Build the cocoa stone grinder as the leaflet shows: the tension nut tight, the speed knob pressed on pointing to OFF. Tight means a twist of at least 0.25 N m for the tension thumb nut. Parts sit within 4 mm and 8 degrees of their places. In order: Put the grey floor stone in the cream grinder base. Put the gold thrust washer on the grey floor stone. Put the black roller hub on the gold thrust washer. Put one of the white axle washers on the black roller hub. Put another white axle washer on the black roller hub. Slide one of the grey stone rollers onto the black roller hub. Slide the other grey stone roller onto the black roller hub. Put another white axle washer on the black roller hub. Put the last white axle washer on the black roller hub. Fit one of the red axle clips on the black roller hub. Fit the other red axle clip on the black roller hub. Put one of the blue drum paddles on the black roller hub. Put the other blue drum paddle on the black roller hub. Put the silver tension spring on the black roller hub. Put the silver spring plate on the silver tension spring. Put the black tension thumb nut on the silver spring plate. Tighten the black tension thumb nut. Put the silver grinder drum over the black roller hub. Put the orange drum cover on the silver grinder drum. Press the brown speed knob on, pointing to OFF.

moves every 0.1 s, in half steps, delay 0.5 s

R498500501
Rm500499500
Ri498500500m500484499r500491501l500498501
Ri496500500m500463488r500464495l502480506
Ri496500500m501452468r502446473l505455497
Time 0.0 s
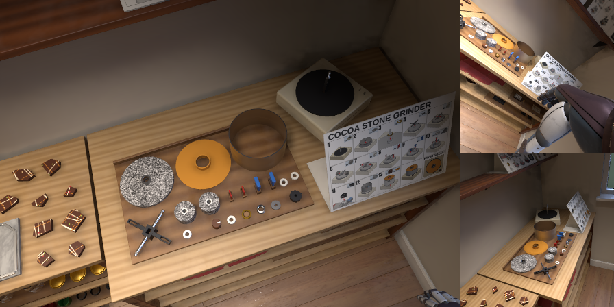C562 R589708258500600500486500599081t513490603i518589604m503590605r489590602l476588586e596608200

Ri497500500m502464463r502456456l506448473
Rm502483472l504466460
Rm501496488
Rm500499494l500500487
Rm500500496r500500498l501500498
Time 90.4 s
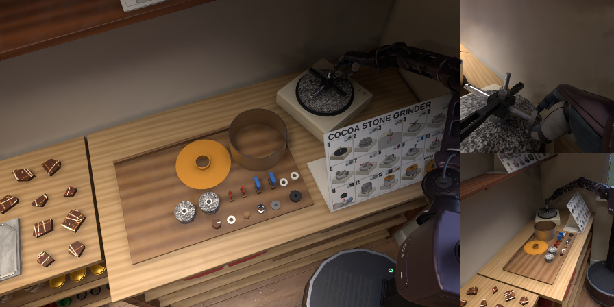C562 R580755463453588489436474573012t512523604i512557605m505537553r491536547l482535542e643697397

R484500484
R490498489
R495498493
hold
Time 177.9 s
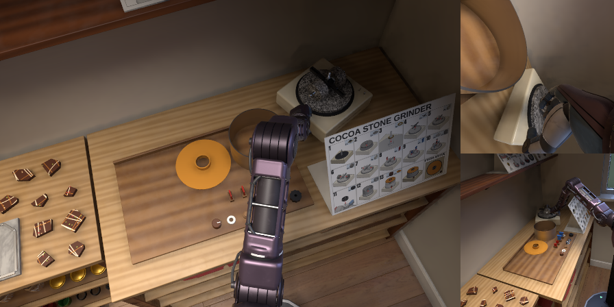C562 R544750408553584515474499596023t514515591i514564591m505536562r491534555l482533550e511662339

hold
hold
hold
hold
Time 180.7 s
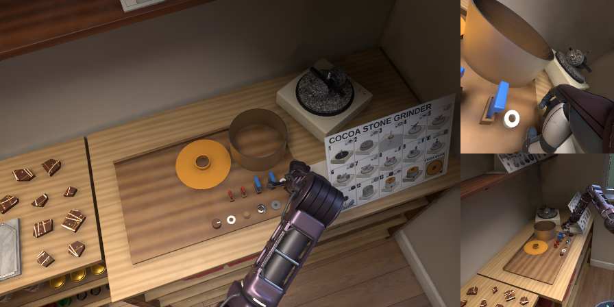C562 R533776371500600503521497598023t514515591i514564591m505536562r491534555l482533550e532675312

hold
hold
R474522498
R454544497
R458550497
R478540497502500498500
R494522496
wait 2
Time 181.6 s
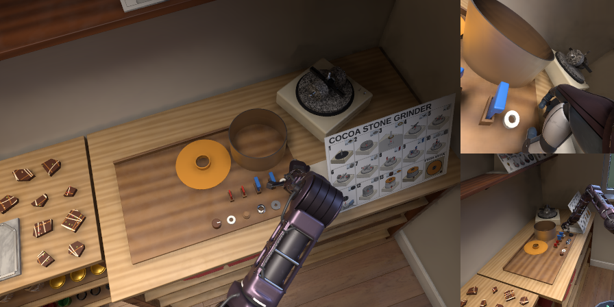C562 R532777371500600503521497598023t514515591i514564591m505536562r491534555l482533550e531676313

Rt500498501
hold
Rt500504501i500495500
R498502498
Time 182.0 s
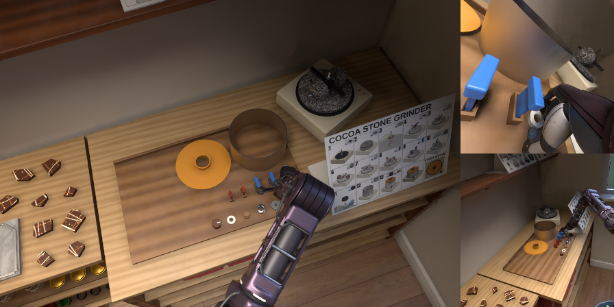C562 R526785371501600504521496598022t513515590i514564591m505536562r491534555l482533550e529682316

R498500498
R498496500i501495500
R500486498t501503500i501495500
R500470496
R500456496t500499500i500499500
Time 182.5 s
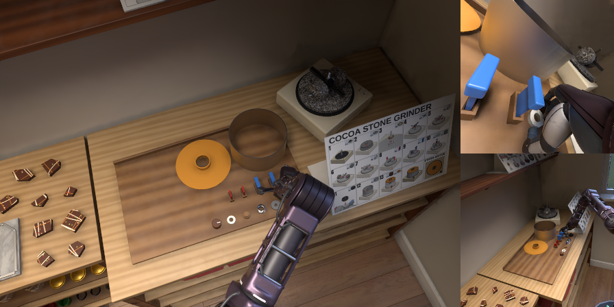C562 R526785370501600503521496598022t514516590i514563591m505536562r491534555l482533550e529683317

R498454496t500503499i500497499m500500499r500500499l501500499
R496466498t500507498i501494497m500500497r500500497l501500498
R496482498t500508497i501493496
R498494498t501509497i502491496m500500497l501500498
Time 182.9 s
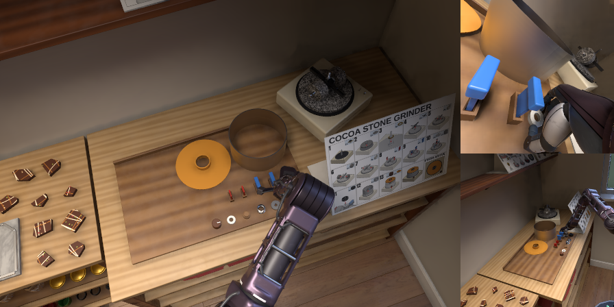C562 R526784370501600503521497598015t514519591i514557591m505536562r491534555l482533550e529682316

Ri501491497m500500497r500500498l500500498
Rr500500498
R498494500m500500497r500500498l500500498
R496468504500498496500r500500498
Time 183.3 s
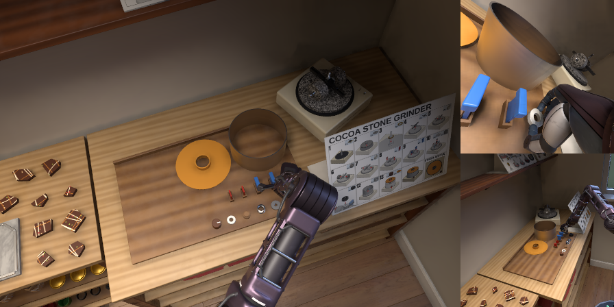C562 R526777370501600504521496598015t514519591i514556592m505536562r491534555l482533550e529675314

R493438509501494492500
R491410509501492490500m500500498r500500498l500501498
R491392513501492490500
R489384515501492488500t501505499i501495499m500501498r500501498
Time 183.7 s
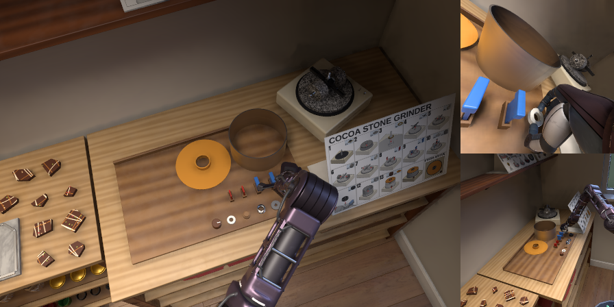C562 R526776370501600504521496598013t514521591i514556591m505537557r492534552l482533547e529674313

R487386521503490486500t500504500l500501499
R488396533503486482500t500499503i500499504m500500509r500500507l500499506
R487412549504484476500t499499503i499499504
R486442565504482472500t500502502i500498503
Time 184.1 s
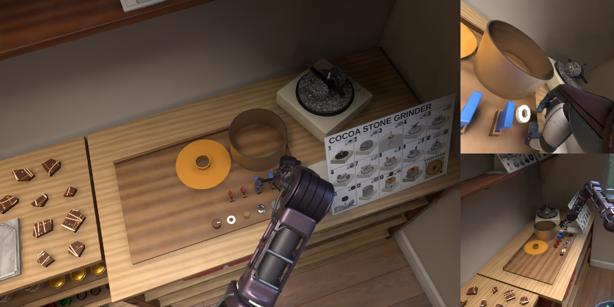C562 R526765372505600504517495598005t514526589i515550589m505537555r492534550l482533545e525665311

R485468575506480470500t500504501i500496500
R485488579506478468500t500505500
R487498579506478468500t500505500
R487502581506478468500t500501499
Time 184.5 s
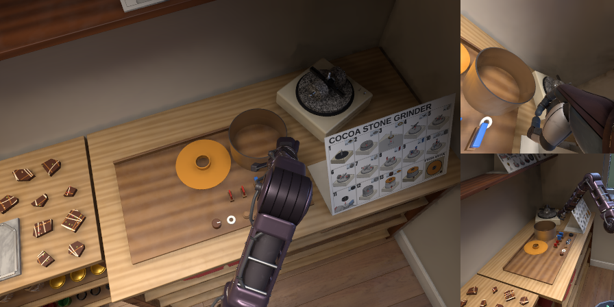C562 R524742376515599507509492599000t515531588i516546589m505537555r492534549l482534545e511650306

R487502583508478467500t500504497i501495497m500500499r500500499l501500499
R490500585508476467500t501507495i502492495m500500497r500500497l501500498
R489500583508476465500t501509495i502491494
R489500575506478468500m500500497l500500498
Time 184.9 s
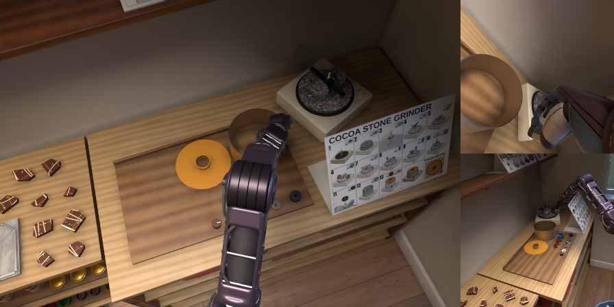C562 R522734391534593514493488599000t515533591i516543592m505537562r492534555l482533550e497652312

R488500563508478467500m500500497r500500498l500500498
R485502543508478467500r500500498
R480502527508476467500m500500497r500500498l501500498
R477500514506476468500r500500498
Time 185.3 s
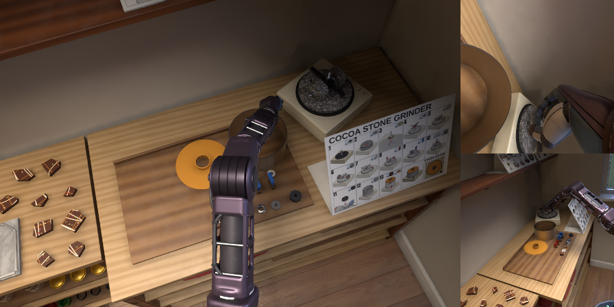C562 R520734409551582524475488596000t514534590i516543592m505537561r492534554l482533549e490664321

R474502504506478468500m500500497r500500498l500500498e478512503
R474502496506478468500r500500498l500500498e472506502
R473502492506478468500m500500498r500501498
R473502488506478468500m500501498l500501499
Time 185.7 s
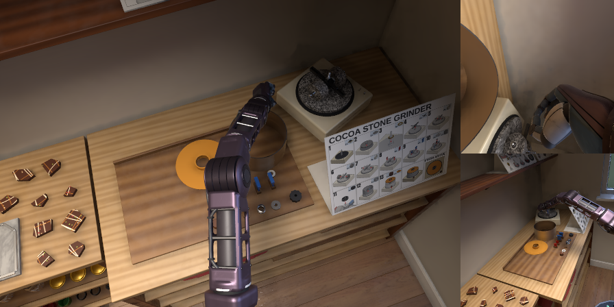C562 R518733422563570535460491591000t514534590i516542592m505537558r492534552l482533547e485676327

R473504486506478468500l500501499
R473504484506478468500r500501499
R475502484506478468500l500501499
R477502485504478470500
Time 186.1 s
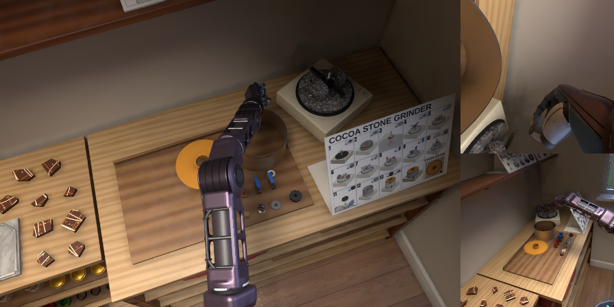C562 R513733425571550550443500582000t514534590i516542592m505537555r492533549l482533545e481678327

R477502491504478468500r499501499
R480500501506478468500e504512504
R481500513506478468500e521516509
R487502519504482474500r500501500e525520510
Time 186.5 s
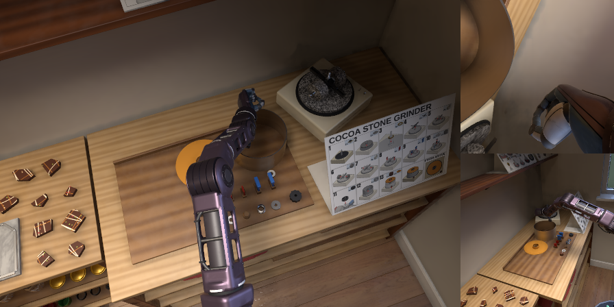C562 R508733424572533561433509574000t514534590i516542592m506538553r492534548l482534543e475678327

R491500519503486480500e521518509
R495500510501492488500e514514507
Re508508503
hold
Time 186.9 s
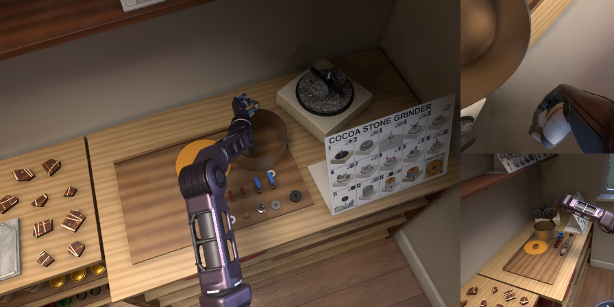C562 R503734422567514573426523563000t514534590i516542592m506538553r492535547l482535543e472679326

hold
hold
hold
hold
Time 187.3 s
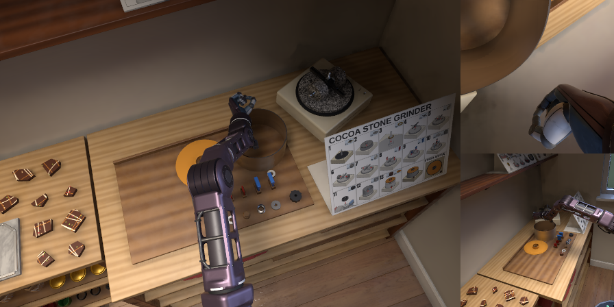C562 R500733426558500581424535555000t514534590i516542592m506538553r492536547l482535543e476681328

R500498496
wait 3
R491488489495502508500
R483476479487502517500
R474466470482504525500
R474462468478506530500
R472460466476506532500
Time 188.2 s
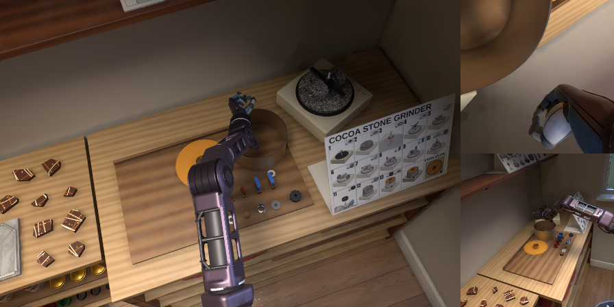C562 R500733426558500581424535555000t514534590i516542592m506538553r492536547l482535543e476681328

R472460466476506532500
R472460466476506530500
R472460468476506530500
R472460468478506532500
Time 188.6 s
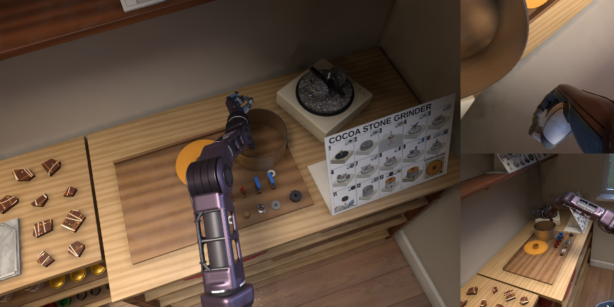C562 R498731424559510580422532553000t514534590i516542592m506538553r492536547l482535543e476673325

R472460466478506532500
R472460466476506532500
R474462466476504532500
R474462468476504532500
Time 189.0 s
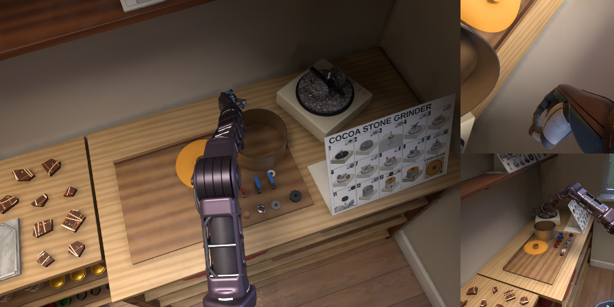C562 R492724417557535574418524552000t514534590i516542592m506538553r492536547l482535543e483660319

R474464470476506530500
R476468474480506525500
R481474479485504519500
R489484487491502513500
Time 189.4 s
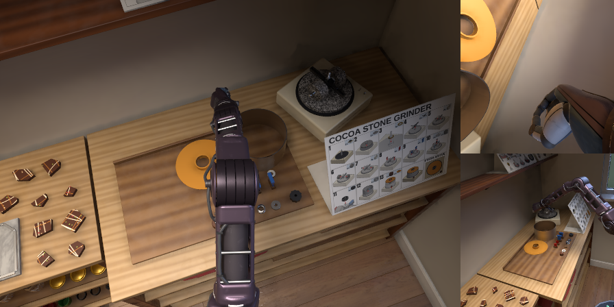C562 R486716409549561562416513553000t514534590i516542592m506538553r492536547l482535543e492652313

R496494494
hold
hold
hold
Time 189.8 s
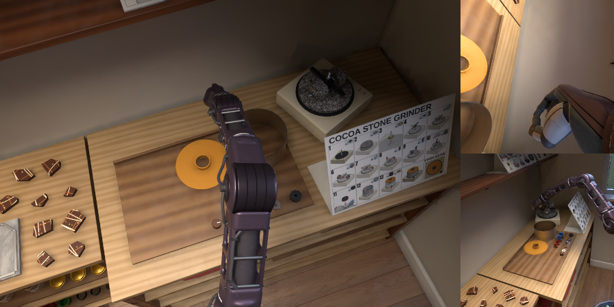C562 R480710403536579549416505554000t514534590i516542592m506538553r492536547l482535543e498649309

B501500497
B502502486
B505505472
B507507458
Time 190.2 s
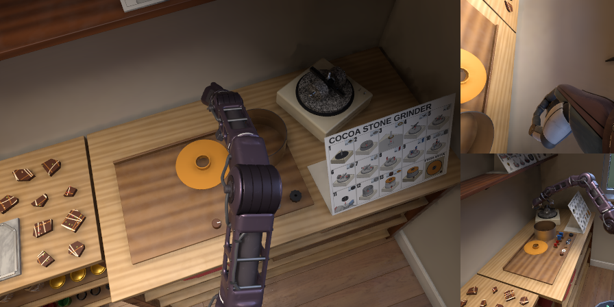C562 R479708401532583546416503555000t514534590i516542592m506538553r492536547l482535543e500648308

B509508447
B511509438
B513511431
B513511428
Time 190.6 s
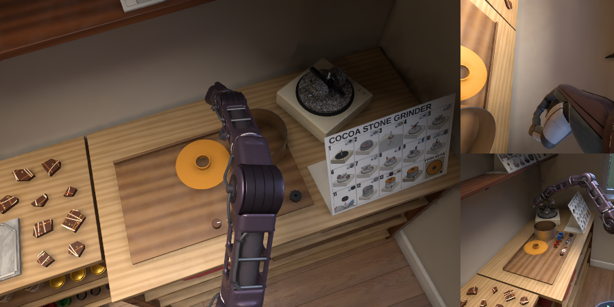C562 R482709402533583545417503556000t514534590i516542592m506538553r492536547l482535543e501648308

B513511428
B512510432
B511509439
B509508448
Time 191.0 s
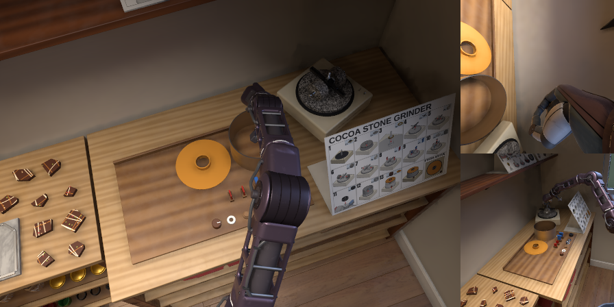C562 R507708399540583539427503568000t514534590i516542592m506538553r492536547l482535543e511648304

B507506461
B505504474
B502502488
hold
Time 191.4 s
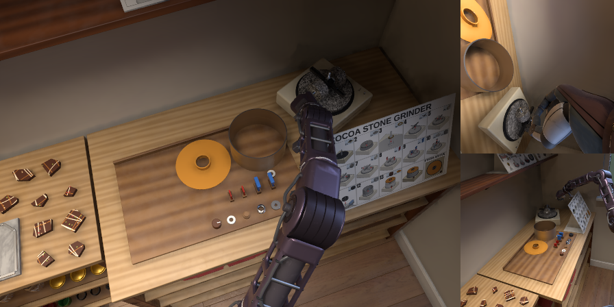C562 R540708389547583530443503582000t514534590i516542592m506538553r492536547l482535543e524648295

hold
hold
hold
R487498494499502510500
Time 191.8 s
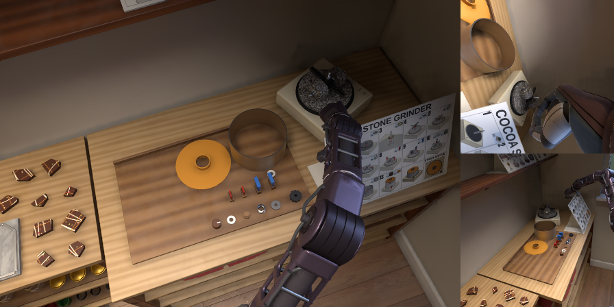C562 R559708380551583524454502589000t514534590i516542592m506538553r492536547l482535543e531648289

R476498492497502521500
R466496489495504529500
R461496488494504535500
R458498487495504537500
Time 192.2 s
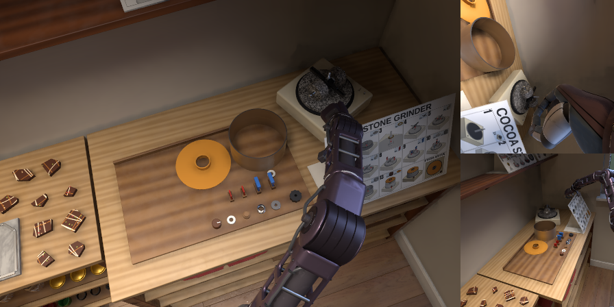C562 R559708380551583524454503589000t514534590i516542592m506538553r492536547l482535543e531648289

R459498489494504538500
R458498487494506538500
R457498485495506537500
R457498485497504538500
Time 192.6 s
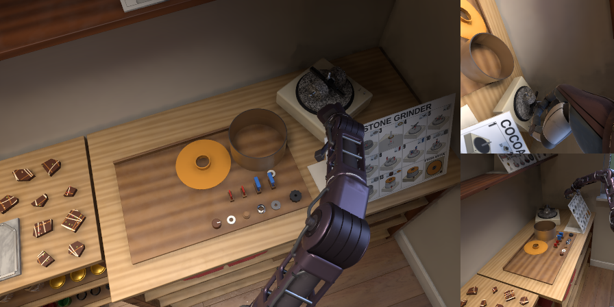C562 R554708378538590521456498590000t514534590i516542592m506538553r492536547l482535543e533648288

R460498486495504537500
R461500488494504538500
R459504489494504538500
R458516487494504538500
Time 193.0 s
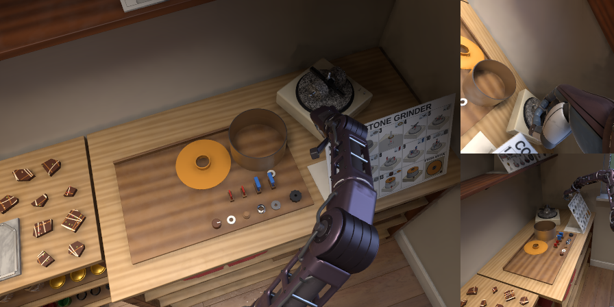C562 R545709375514598515461491592000t514534590i516542592m506538553r492536547l482535543e536649286

R458534484494506535500
R468564488496504527500
R478590493498502516500
R486606497499500510500
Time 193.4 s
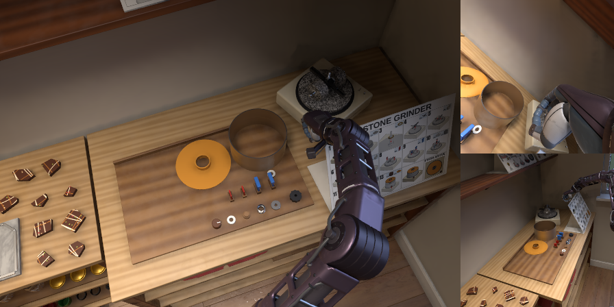C562 R537709373491599512466486593000t514534590i516542592m506538553r492536547l482535543e540651283

R491608497500500507500
R492608496501502504500
R492608496499502503500
R493610497499500506500
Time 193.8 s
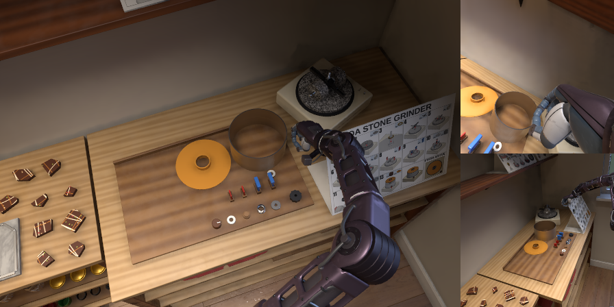C562 R529718370467594509474482595000t514534590i516542592m506538553r492536547l482535543e546656282

R496608498499500506500
R494590499
R495568496499502503500
R495538496
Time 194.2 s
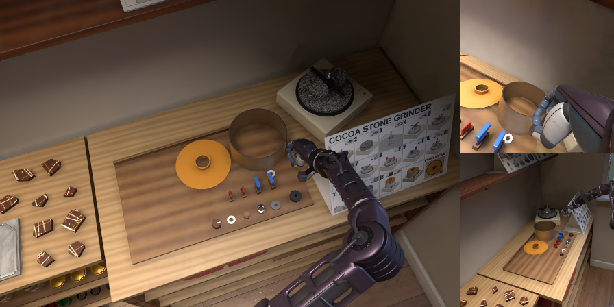C562 R527740369462592509475481595000t514534590i516542592m506538553r492536547l482535543e553670286

hold
hold
hold
Rt503507497i501497499m500500501
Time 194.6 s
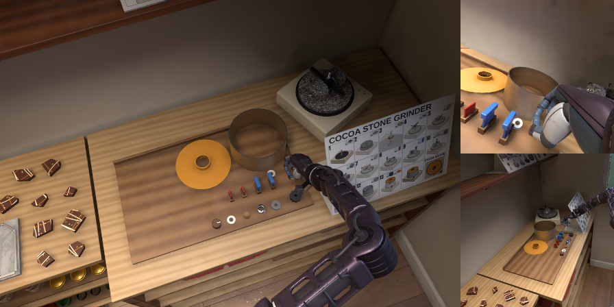C562 R526761369459591508476481595000t514534590i516542592m506538553r492536547l482535543e557686290

Rt518516497i498512508m500496511r500498503l500500501
Rt530526492i499547509m498511540r500498526l502497512
Rt533535484i504569494m497552551r496525551l497507535
Rt521536478i507562483m498591523r492572542l489541542
Rt505531477m500579498r493587510l481567520
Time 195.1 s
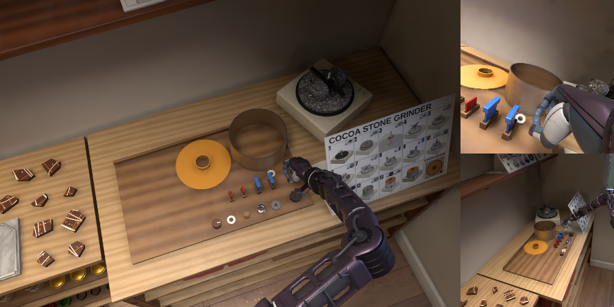C562 R526764369459591508477481595000t514534590i516542592m506538553r492536547l482535543e557690290

Rt498520483i504512490r497564485l486559498
Rt497509491i501499500m501510493l493530488
Rt499495503i495481515m500484509r501500501l499507495
Rt495481511i492454524m500443512r502460517l501487508
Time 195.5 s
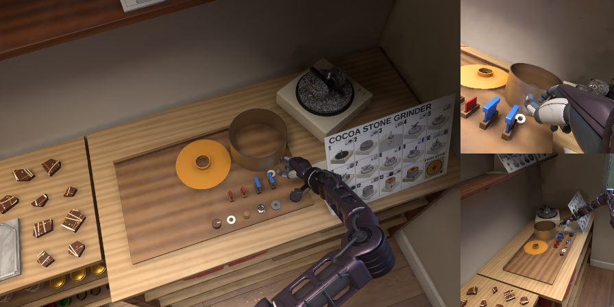C562 R526764369459591508477481595006t548561582i517598598m503561603r490541587l483533566e557690290

Rt485469512i493433518m501419485r505424501l510451507
Rt475462503i498441507m502434462r506424469l515437482
Rt476470496i500466499m502468461r505454458l513451466
Rt483479494l508481469
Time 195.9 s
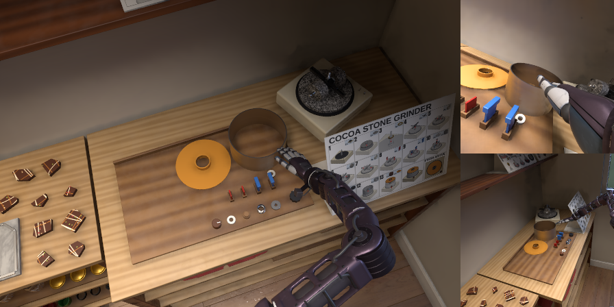C562 R526764369459591508477481595021t550586562i522617586m504624591r485620584l465598577e557690290

Rt492490497i500495499m500499493
Rt495497498i501495499r500500495l501500495
R490508507t497498499r500500496
R476522518503500501500t499499499
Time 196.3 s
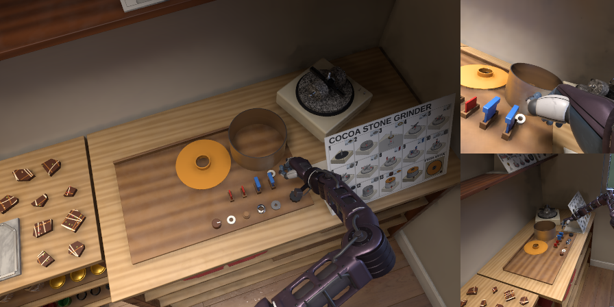C562 R526764369459591508477481595000t536559574i514556608m504544584r490547588l473551584e557690290

R463536532504502502500t499499499
R456544539504502502500
R462548533
R474546519501502502500
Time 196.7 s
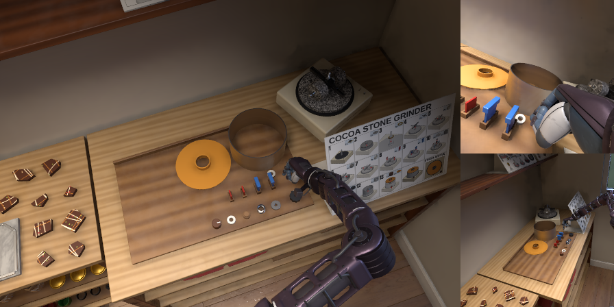C562 R526764369459591508477481595000t520539569i514542605m505537563r492534559l481532553e557690290

R488540508
R496534501
R499526498502500499500e491524508
R497516499e493516504
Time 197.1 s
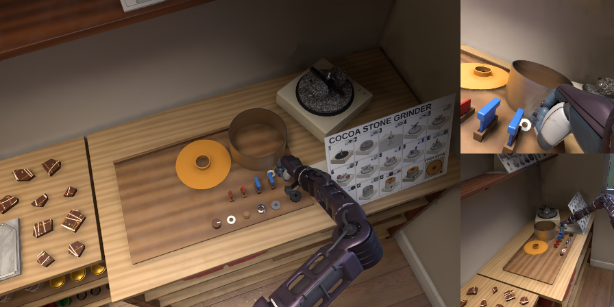C562 R520770374457590510478479595000t518537568i515540604m505537562r492534556l482532551e554697296

R497508499e497512502
R499506498e496504505
R503506498i499501500
R509502496i499501500
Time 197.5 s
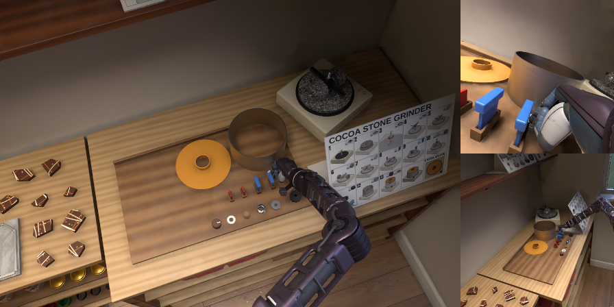C562 R516780377456589511479478595000t518537567i515539604m505537562r492534556l482532551e550704300

R514498493
R519496490i499502501
R521496488
R520498487i500502500
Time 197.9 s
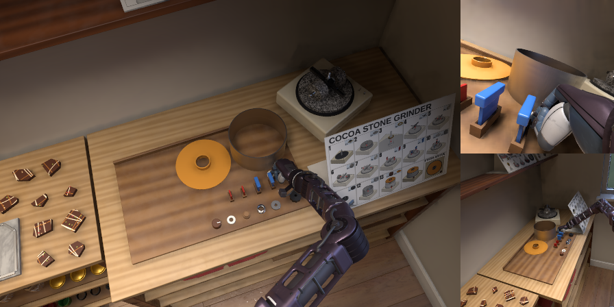C562 R516782377457589511478478595000t518537567i515540605m505537562r492534556l482532551e550706301

R518498483i500499500
R518500481
R517500479i500497499
R516498480i500499500
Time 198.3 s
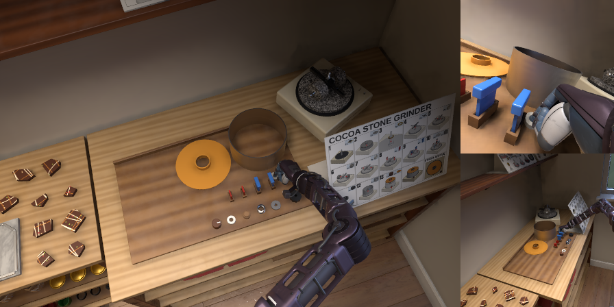C562 R520782376457590511478478595000t518537567i514540605m505537562r492534556l482532551e551705300

R514498481
R511498483
R505500489
hold
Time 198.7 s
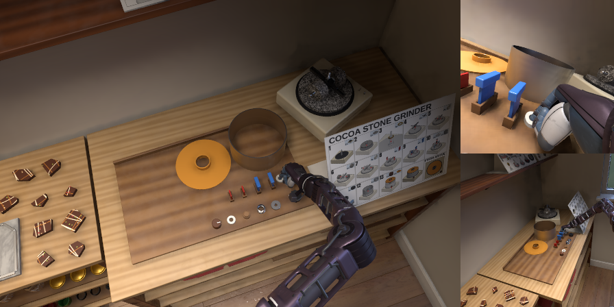C562 R524782374457590511478478595000t518537567i514541605m505537562r492534556l482532551e553705297

R496492501
R496478501
R497462499
R497444499
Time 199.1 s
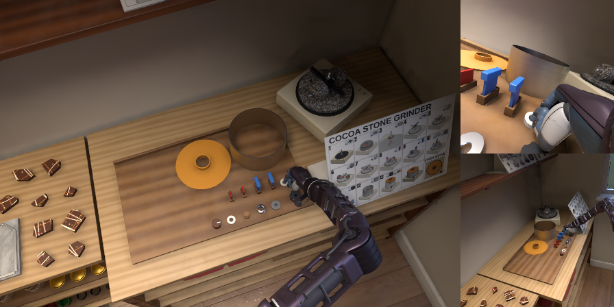C562 R527782370457590511479478595000t518537567i514540605m505537562r492534556l482532551e555704294

R497432499
R498424501
R497438502
R496466501
